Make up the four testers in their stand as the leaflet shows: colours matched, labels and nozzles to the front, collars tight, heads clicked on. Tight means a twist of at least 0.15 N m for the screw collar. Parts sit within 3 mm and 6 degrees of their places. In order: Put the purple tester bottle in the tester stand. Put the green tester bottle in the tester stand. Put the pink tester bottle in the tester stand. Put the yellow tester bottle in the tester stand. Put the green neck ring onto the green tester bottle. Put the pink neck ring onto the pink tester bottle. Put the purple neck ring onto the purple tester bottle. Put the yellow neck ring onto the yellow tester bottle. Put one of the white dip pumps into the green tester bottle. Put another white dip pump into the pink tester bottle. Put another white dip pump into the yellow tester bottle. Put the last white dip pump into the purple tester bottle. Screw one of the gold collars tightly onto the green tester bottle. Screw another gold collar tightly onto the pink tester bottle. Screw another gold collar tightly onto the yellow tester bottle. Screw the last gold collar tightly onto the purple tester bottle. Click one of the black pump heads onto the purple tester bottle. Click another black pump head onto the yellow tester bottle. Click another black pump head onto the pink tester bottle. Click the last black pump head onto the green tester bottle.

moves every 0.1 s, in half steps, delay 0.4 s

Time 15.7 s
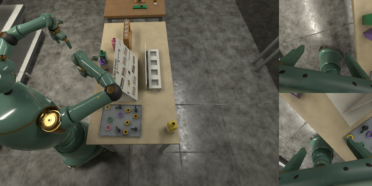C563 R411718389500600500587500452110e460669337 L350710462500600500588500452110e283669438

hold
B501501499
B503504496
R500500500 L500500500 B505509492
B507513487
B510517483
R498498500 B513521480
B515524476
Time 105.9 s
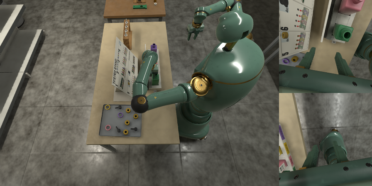C563 R597721480500600500598500518040e663671509 L507723390500600501600500500054e496668318

L472514407
L470518405
L468520401
Re500500500 L470518403e567528451
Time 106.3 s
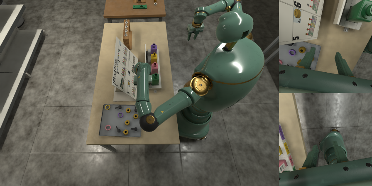C563 R597721480500600500598500518040e663671509 L498724370500600501600500500054e507675297

L470514405
L464516409
L454520417e532522485
L433528435
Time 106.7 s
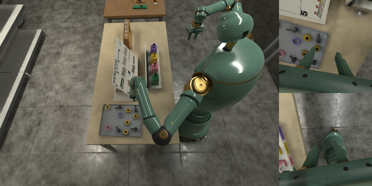C563 R597721480500600500598500518040e663671509 L491728349500600501600500500054e521681283

L417532452
L409538466
L406542476
L406544482
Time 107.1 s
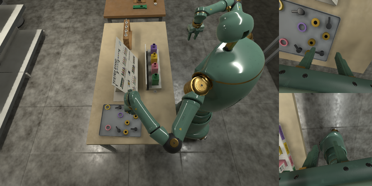C563 R597721480500600500598500518040e663672509 L483732329500600501600500500054e532686277

L408544484
L408542482
L412538482
L422542484
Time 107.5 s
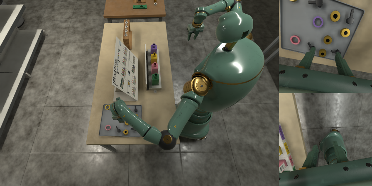C563 R597721480500600500598500518040e663672509 L464740322501600500600499500054e524685281

L432546489
L456542491
L480536496
L494534498
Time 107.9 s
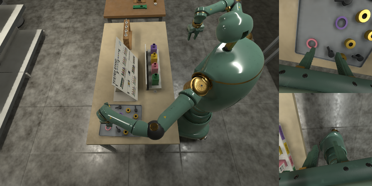C563 R597721480500600500598500518040e663672509 L445750318501600500600499500054e510679293

L498532500
L500530500
L500526500
L500520500
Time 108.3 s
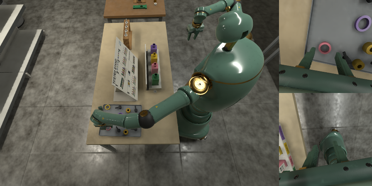C563 R597721480500600500598500518040e663672509 L435759316501600500600499500054e502679305

L500512502
hold
hold
L500500500500500500495
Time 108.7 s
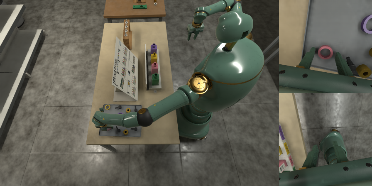C563 R597721480500600500598500518040e663672509 L435766316500600500600500500054e500681308

hold
L502500500500500500495
hold
L500500500500500502495
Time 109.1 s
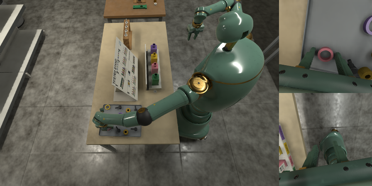C563 R597721480500600500598500518040e663672509 L435767317500600500600500500054e500682309

hold
L500500498500500500495
hold
hold
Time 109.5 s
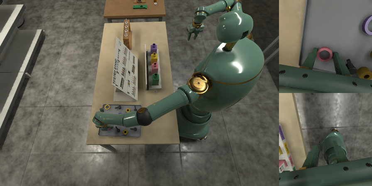C563 R597721480500600500598500518040e663672509 L435767317500600500600500500044e500682309

L500500500
hold
hold
L500486498
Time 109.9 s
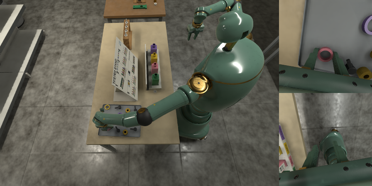C563 R597721480500600500598500518040e663672509 L435767317500600500600500500039e500682308

L502468498
L512444500
L526428501
L552432505
L574446509
L584456514
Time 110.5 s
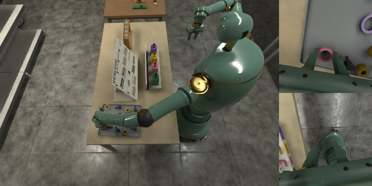C563 R597721480500600500598500518040e663672509 L435763316499600500600501500039e501681306

L588460516
L590462516
L590462516
L588460518
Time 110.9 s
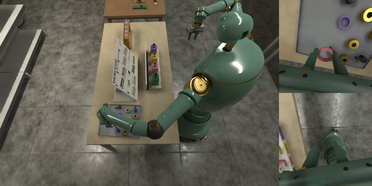C563 R597721480500600500598500518040e663672509 L447749318498600500600502500039e512680292

L588460520
L587462530
L585464544
L571472559
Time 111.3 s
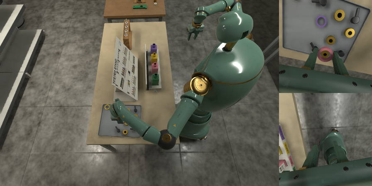C563 R597721480500600500598500518040e663672509 L466740322498600500600502500039e525683281

L557480573e476490512
L540484583
L532486591
L528488595
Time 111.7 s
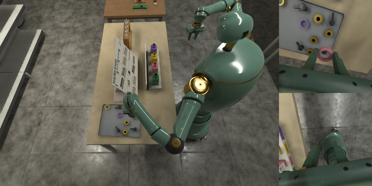C563 R597721480500600500598500518040e663672509 L484732329498600500600502500039e533682276

L524486597
L524484598
L524482598
L524482595e436484579
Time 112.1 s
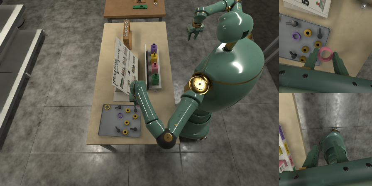C563 R597721480500600500598500518040e663672509 L492728348499600499600501500039e524679281

L526484593
L528490591
L532494591e456482587
L536492591
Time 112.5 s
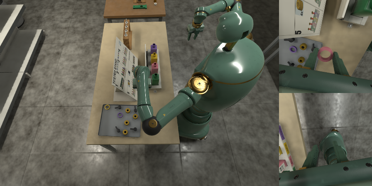C563 R597721480500600500598500518040e663672509 L497725369499600499600501500039e508676296

L540490587
L544492589
L544496589
L542500589
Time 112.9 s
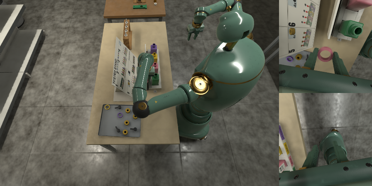C563 R597721480500600500598500518040e663671509 L504723390499600499600501500039e497672316

L542502587
L542500585
L540500581
L529506561
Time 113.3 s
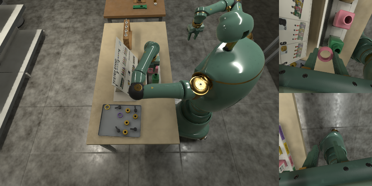C563 R597721480500600500598500518040e663671509 L513722409499600499600501500039e491668338

L517514536
L506518516
L500518506
L500518502
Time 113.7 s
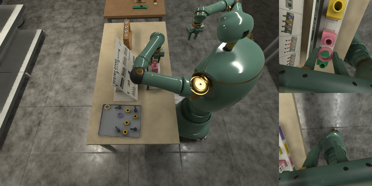C563 R597721481500600500598500518040e663671509 L522722427499600499600501500039e493666360

L500518500
L498516500
L498514500
L498510500502500500500
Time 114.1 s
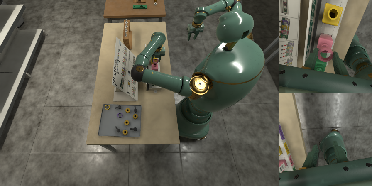C563 R597721480500600500598500518040e663671509 L524726431499600500600501500039e494668365

L500508500
hold
hold
hold
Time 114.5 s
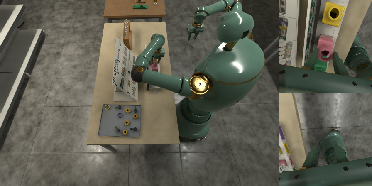C563 R597721480500600500598500518040e663671509 L523730431499600500600501500039e494671366

L500500498
hold
L500502496
L500502494
L500502494
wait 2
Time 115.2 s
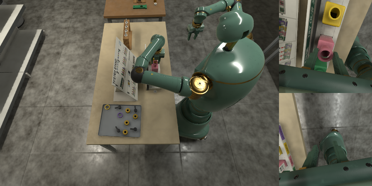C563 R597721480500600500598500518040e663671509 L523731431499600500600501500039e493672365

hold
hold
hold
hold
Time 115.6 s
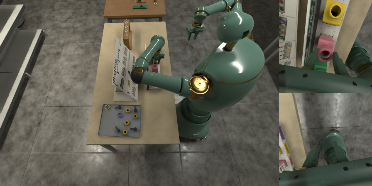C563 R597721480500600500598500518040e663671509 L523731430499600500600501500039e493672364

L500502500
L498504500
L500506498
L500506498
L500506500
L500504500
L502502500
hold
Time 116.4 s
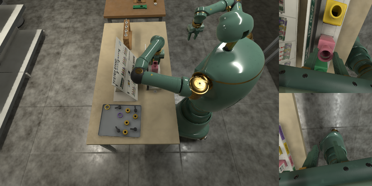C563 R597721480500600500598500518040e663671509 L523732430499600500600501500039e493673364

hold
L500500498
hold
hold
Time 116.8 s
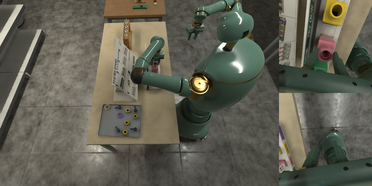C563 R597721480500600500598500518040e663671509 L523733430500600500600500500039e493674364

L500502500
L500504500
L500506500
L500510500
L500512500
L500512498
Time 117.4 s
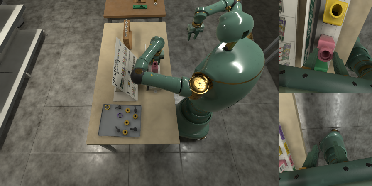C563 R597721480500600500598500518040e663671509 L523734430499600500600501500039e493674364

L500510498
L502510498
hold
L502504500500500500515
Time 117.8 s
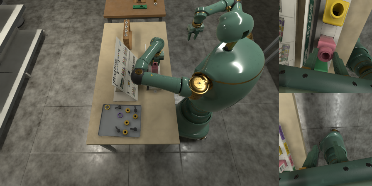C563 R597721480500600500598500518040e663671509 L523736431500600500600500500039e493675364

hold
hold
hold
hold
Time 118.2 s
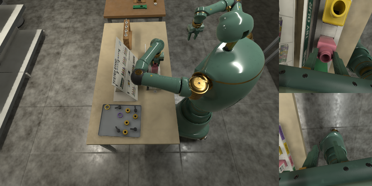C563 R597721480500600500598500518040e663671509 L523738430499600500600501500039e493677364

hold
L502484498
L502466498
L498442494
L490426482
L477442452
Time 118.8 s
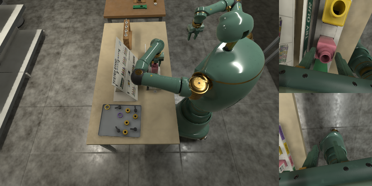C563 R597721480500600500598500518040e663671509 L523738430499600500600501500054e493677365

L464472423
L456492411
L454498409
L456500409
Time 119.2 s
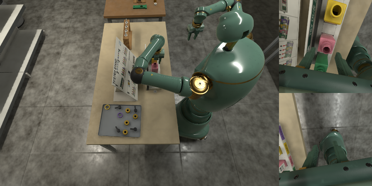C563 R597721481500600500598500518040e663671509 L522727429499600501600501500054e493669362

L460500409
L462502407
L464504407
L462508405
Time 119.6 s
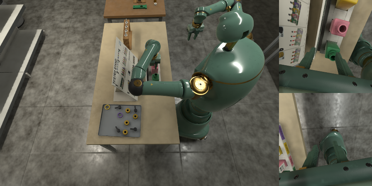C563 R597721480500600500598500518040e663671509 L513723411500600501600500500054e491668341

L462510407
L464512407
L464514405
L466512403
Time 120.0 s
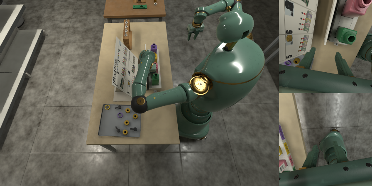C563 R597721480500600500598500518040e663671509 L504724391499600501600501500054e495672318

L464512403
L460518407
L454526413
L446538421
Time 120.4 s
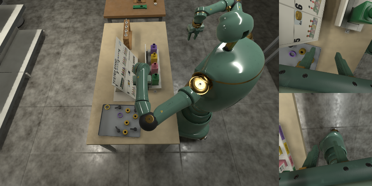C563 R597721480500600500598500518040e663671509 L496726371500600501600500500054e506675298

L439546433
L433552453
L429556471
L424560484
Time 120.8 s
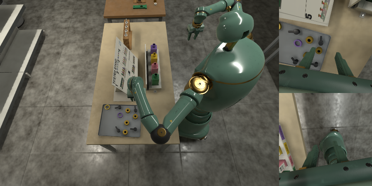C563 R597721480500600500598500518040e663671509 L487730351500600501600500500054e519678285

L422560494
L432560501
L446558503
L466546501
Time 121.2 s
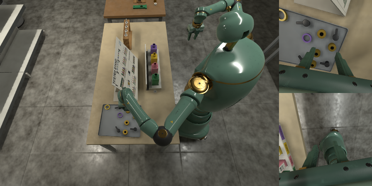C563 R597721480500600500598500518040e663671509 L473741340500600501600500500054e519678285

L484534502
L494530502
L498530502
L500530502
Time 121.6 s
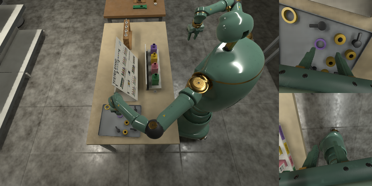C563 R597721480500600500598500518040e663671509 L458755339501600500600499500054e510679293

L500528502
L500522502
L500512502
L502504500
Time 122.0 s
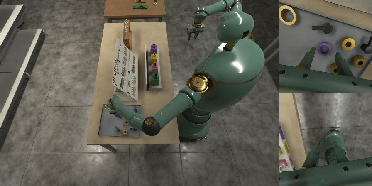C563 R597721480500600500598500518040e663671509 L456762339500600500600500500054e508680296

L502500500
hold
L500498500500500500495
hold
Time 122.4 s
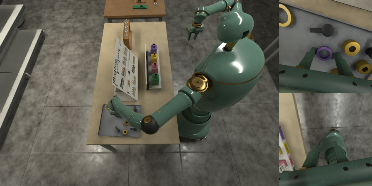C563 R597721480500600500598500518040e663671509 L456767339500600500600500500054e507681298

L500500500500500500495
hold
L502498500500500500495
hold
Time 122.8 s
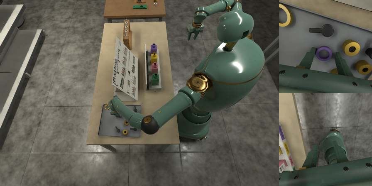C563 R597721480500600500598500518040e663671509 L456767339500600500600500500049e507681298

L500500500500500500495
hold
hold
hold
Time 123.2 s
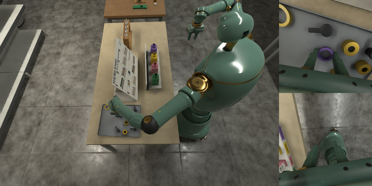C563 R597721480500600500598500518040e663671509 L456767340500600500600500500040e507681298

L500486498
L502468498
L510444498
L524428500
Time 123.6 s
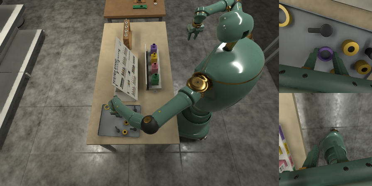C563 R597721480500600500598500518040e663671509 L456767340500600500600500500039e506681298

L546424503
L564432507
L574438507
L576442510
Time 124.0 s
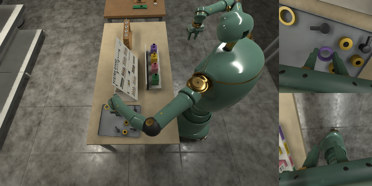C563 R597721480500600500598500518040e663671509 L457758339499600501600501500039e509680295

L576444514
L572446521
L565450539
L559454557
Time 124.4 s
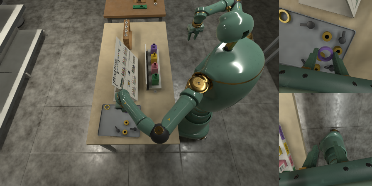C563 R597721480500600500598500518040e663671509 L471744341499600500600501500039e517677287

L553464575
L546474587
L538480593
L532480595
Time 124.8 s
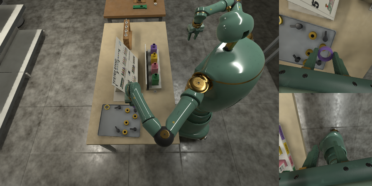C563 R597721480500600500598500518040e663671509 L486732348499600500600501500039e521676283

L532480595e438496583
L532482595
L530484593
L530488593
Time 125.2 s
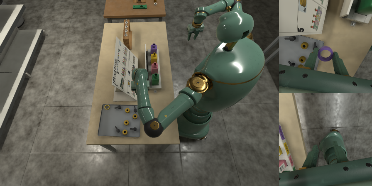C563 R597721480500600500598500518040e663671509 L495726367499600500600501500039e510676293

L528492595e466488597
L524498595
L522502594
L522504594
